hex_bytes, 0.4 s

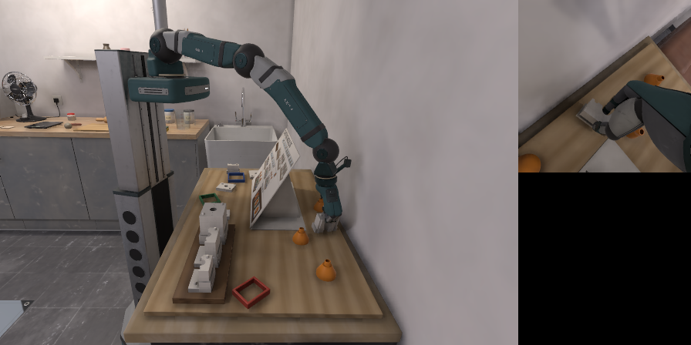R 233 456 788, -1 84 55, 19 54 -82, 3, tips 15 32 124, 16 56 125, 7 44 63. Base. Camera 528, 1 36 93, 100 -2 0

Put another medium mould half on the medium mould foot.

76073D59D7F1834847FFF800800800800800800800800800800800800
